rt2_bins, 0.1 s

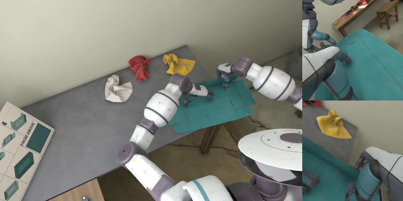R 759 -263 787, -15 0 -99, 99 -3 -15, 24, tips 24 27 133, 25 90 135, 8 54 92. L 692 -82 756, 1 -1 -100, 3 100 -1, 119, tips 21 20 148, 30 -135 150, 7 -138 149. Base. Camera 47 354 2007, 51 -12 -85, -29 -96 -4

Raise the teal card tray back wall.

0 128 128 128 128 128 128 204 128 128 128 128 128 128 128 128 128 128 128 128 128 128 128 0 128 128 128 128 128 128 128 128 128 128 128 128
